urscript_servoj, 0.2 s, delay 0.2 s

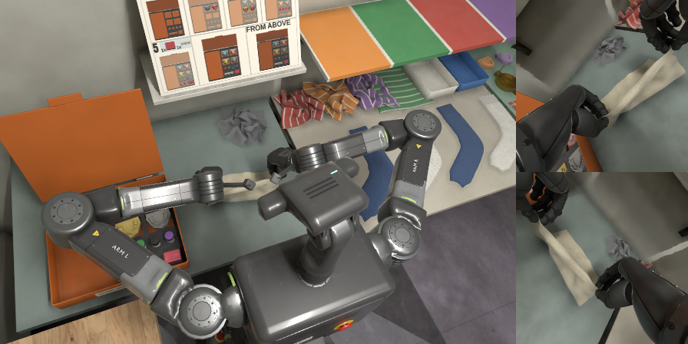R joints 99 45 -96 135 -122 78 -101, 381 -102 919, -7 -2 -100, 96 27 -7, 0, tips 14 42 123, 21 55 125, 4 54 124, -13 50 121, -27 52 109. L joints 106 42 -104 134 59 -73 83, 385 94 918, -7 2 -100, -96 26 8, 0, tips 15 -41 123, 21 -57 125, 4 -57 125, -12 -52 122, -27 -55 109. Torso joints 251. Base. Camera -114 215 1901, 46 -23 -86, -34 -94 7
servoj([1.7202, 0.7918, -1.6702, 2.3609, -2.1307, 1.3631, -1.7690]) # right
rq_move(255) # right
set_thumb([0.014, 0.042, 0.123]) # right
set_index([0.021, 0.055, 0.125]) # right
set_middle([0.004, 0.054, 0.124]) # right
set_ring([-0.013, 0.050, 0.121]) # right
set_little([-0.027, 0.052, 0.109]) # right
servoj([1.8586, 0.7369, -1.8236, 2.3383, 1.0290, -1.2766, 1.4557]) # left
rq_move(254) # left
set_thumb([0.015, -0.041, 0.123]) # left
set_index([0.021, -0.057, 0.125]) # left
set_middle([0.004, -0.057, 0.125]) # left
set_ring([-0.012, -0.052, 0.122]) # left
set_little([-0.027, -0.055, 0.109]) # left
set_torso([0.251])
set_base([0.000, 0.000, 0.0000])

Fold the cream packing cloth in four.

servoj([1.6611, 0.7813, -1.7108, 2.3914, -2.1793, 1.3713, -1.7227]) # right
set_thumb([0.016, 0.048, 0.121]) # right
set_index([0.021, 0.050, 0.124]) # right
set_little([-0.028, 0.052, 0.109]) # right
servoj([1.8097, 0.7228, -1.8723, 2.3706, 0.9807, -1.2807, 1.5094]) # left
rq_move(255) # left
set_thumb([0.016, -0.046, 0.121]) # left
set_index([0.021, -0.053, 0.124]) # left
set_middle([0.004, -0.056, 0.124]) # left
set_little([-0.028, -0.055, 0.109]) # left
set_base([0.000, 0.000, -0.0001])
